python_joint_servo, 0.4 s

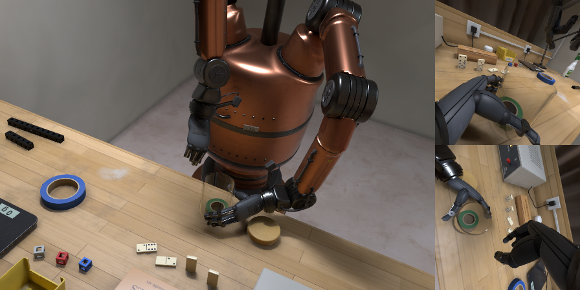R joints -32 56 -14 117 66 -15 -77, 427 -11 932, -16 -28 -95, 86 43 -27, 12, tips 12 22 104, 13 57 105, 5 37 62, -8 34 55. L joints 23 88 -12 94 -74 -69 66, 415 64 801, -8 -93 -36, -100 8 1, 81, tips 20 24 97, 18 -102 96, 4 -98 101, -11 -97 98. Torso joints 233. Camera 1144 315 1562, -75 -28 -60, -42 90 11
right.servo_j([-0.562, 0.970, -0.243, 2.046, 1.144, -0.266, -1.338])
right.gripper.move(0.012)
right.move_thumb(0.012, 0.022, 0.104)
right.move_index(0.013, 0.057, 0.105)
right.move_middle(0.005, 0.037, 0.062)
right.move_ring(-0.008, 0.034, 0.055)
left.servo_j([0.398, 1.532, -0.210, 1.646, -1.300, -1.206, 1.147])
left.gripper.move(0.081)
left.move_thumb(0.020, 0.024, 0.097)
left.move_index(0.018, -0.102, 0.096)
left.move_middle(0.004, -0.098, 0.101)
left.move_ring(-0.011, -0.097, 0.098)
torso.move(0.233)

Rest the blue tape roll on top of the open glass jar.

right.servo_j([-0.298, 0.897, -0.087, 2.120, 0.874, -0.470, -1.022])
right.move_middle(0.005, 0.037, 0.063)
left.servo_j([0.452, 1.433, -0.278, 1.647, -1.415, -1.254, 1.248])
left.move_thumb(0.013, 0.023, 0.096)
left.move_index(0.018, -0.101, 0.097)
left.move_middle(0.003, -0.101, 0.098)
left.move_ring(-0.011, -0.102, 0.095)
